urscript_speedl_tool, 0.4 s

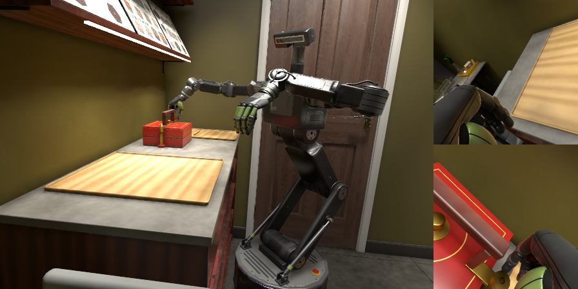R -240 204 1630, 0 100 0, -100 0 -3, 15, tips 16 26 124, 15 69 125, 7 45 69, -10 41 63, -21 41 56. L 97 147 903, -16 98 -14, 74 21 64, 24, tips 15 -27 124, 21 -66 125, 4 -67 126, -12 -66 122, -27 -69 109. Base. Camera 1196, 1 22 98, 100 -4 0

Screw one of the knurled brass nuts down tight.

speedl(in_tool([-0.001, 0.000, 0.001, 0.00, 0.00, 0.00]), a=5) # right
rq_move(240) # right
set_thumb([-0.046, 0.022, 0.000]) # right
set_index([0.046, -0.021, 0.001]) # right
set_middle([0.000, 0.000, 0.000]) # right
set_ring([0.000, 0.000, 0.000]) # right
set_little([0.000, 0.000, 0.000]) # right
speedl(in_tool([0.000, 0.000, 0.000, 0.00, 0.00, 0.00]), a=5) # left
rq_move(190) # left
set_thumb([0.000, 0.000, 0.000]) # left
set_index([0.000, 0.000, 0.000]) # left
set_middle([0.000, 0.000, 0.000]) # left
set_ring([0.000, 0.000, 0.000]) # left
set_little([0.000, 0.000, 0.000]) # left
set_base([0.000, 0.000, 0.000])
